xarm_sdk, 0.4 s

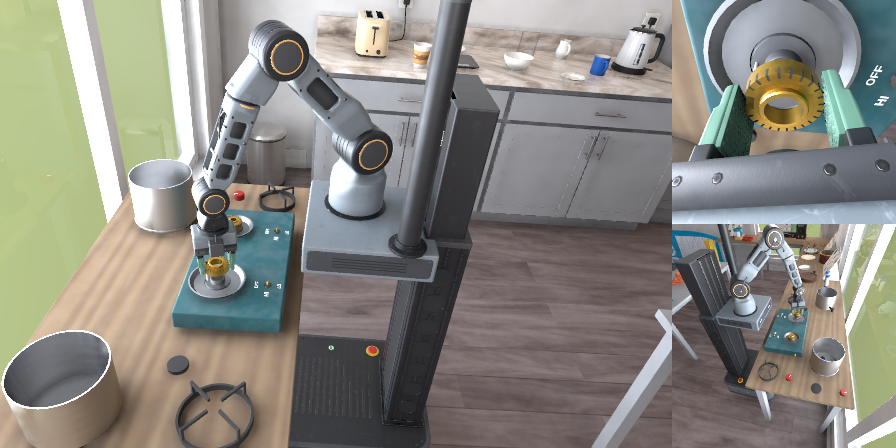R 383 172 119, -1 1 -100, -93 -36 0, 57. Base. Camera 128 1081 892, -2 -82 -57, -100 -3 8
arm.set_servo_cartesian([382.8, 171.6, 119.3, 179.8, 0.5, -69.2])
arm.set_gripper_position(517)
base.move(0.0, 0.0, 0.0)

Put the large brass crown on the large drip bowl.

arm.set_servo_cartesian([383.5, 171.0, 90.9, 179.8, 0.5, -69.1])
arm.set_gripper_position(400)
